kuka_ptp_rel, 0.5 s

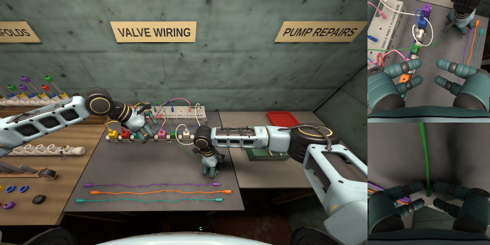R joints 72 30 -102 103 79 -97 111, 344 -152 2, -24 -35 -90, 82 -57 0, 15, tips 19 -15 108, 19 15 108, -19 16 109, -19 -16 109. L joints 81 65 -83 121 100 -58 67, 439 116 189, 15 -56 -81, -97 -26 0, 22, tips 19 19 109, 19 -19 109, -19 -19 109, -19 19 109. Torso joints 693. Base. Head 0 49. Camera 129 0 591, 66 0 -75, 0 -100 0

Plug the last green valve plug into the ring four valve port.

R: PTP_REL {A1 0.02, A2 0.06, A3 0.00, A4 0.09, A5 0.00, A6 0.00, A7 0.02}
R: GRIP(1.3)
R: SET_thumb({thumb_x 0.0, thumb_y 8.3, thumb_z -0.2})
R: SET_index({index_x 0.0, index_y -7.5, index_z -0.6})
R: SET_middle({middle_x 0.0, middle_y -9.3, middle_z -0.4})
R: SET_ring({ring_x 0.0, ring_y 9.2, ring_z -0.1})
L: PTP_REL {A1 0.01, A2 -0.12, A3 -0.01, A4 0.02, A5 -0.11, A6 0.02, A7 0.16}
L: GRIP(21.8)
